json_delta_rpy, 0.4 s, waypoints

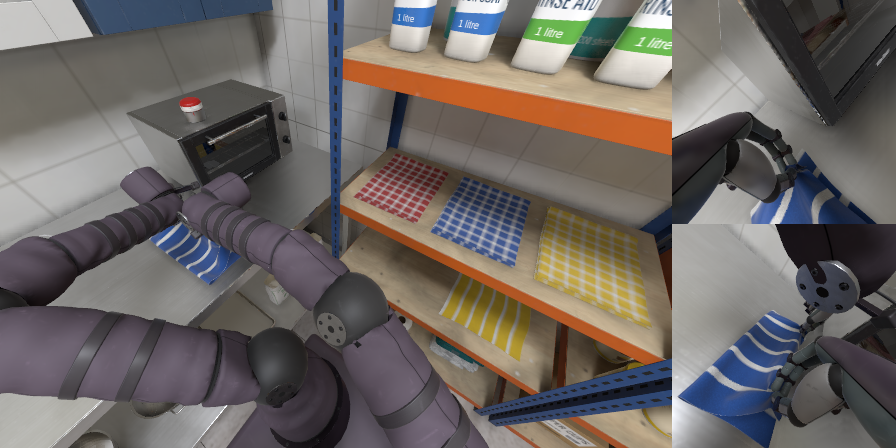R 204 580 443, 0 2 -100, -6 100 2, 0, tips 16 37 138, 23 50 140, 6 48 139, -10 37 58, -23 35 52. L 201 783 442, 4 13 -99, -33 -93 -14, 0, tips 16 -37 138, 23 -50 140, 6 -49 139, -10 -37 57, -23 -36 52. Camera 35 50 1000, 55 39 -74, 58 -82 0

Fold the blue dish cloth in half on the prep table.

{"right": {"position": {"x": 10.7, "y": 1.3, "z": -28.0}, "rotation": {"roll": -1.0, "pitch": -0.1, "yaw": -0.1}, "thumb": {"thumb_x": 0.0, "thumb_y": 8.9, "thumb_z": -3.0}, "index": {"index_x": -1.0, "index_y": -5.1, "index_z": -2.1}, "middle": {"middle_x": -0.5, "middle_y": -3.3, "middle_z": -1.5}, "ring": {"ring_x": 0.0, "ring_y": 0.1, "ring_z": 0.0}, "little": {"little_x": 0.0, "little_y": 0.0, "little_z": -0.1}}, "left": {"position": {"x": 12.5, "y": -0.4, "z": -27.3}, "rotation": {"roll": 1.6, "pitch": -1.0, "yaw": -0.3}, "thumb": {"thumb_x": 0.9, "thumb_y": -9.0, "thumb_z": -3.0}, "index": {"index_x": -1.2, "index_y": 4.0, "index_z": -1.7}, "middle": {"middle_x": -0.3, "middle_y": 3.2, "middle_z": -1.6}, "ring": {"ring_x": 0.5, "ring_y": 0.6, "ring_z": 0.4}, "little": {"little_x": -0.1, "little_y": 0.3, "little_z": 0.0}}}
